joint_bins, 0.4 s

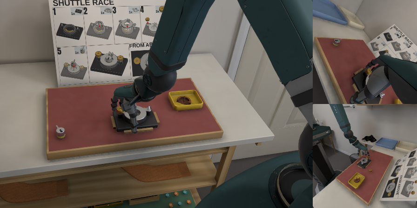R joints -4 44 120 -21 0, 566 53 77, 0 0 -100, 100 7 0, 62, tips 15 -3 125, 16 104 124, 7 43 74. Torso joints 716. Base. Camera -46 398 689, 63 -47 -62, -53 -84 9

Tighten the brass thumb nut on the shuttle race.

129 130 123 131 127 155 128 128 128 128 121 130 128 128 128 128 128 128 128
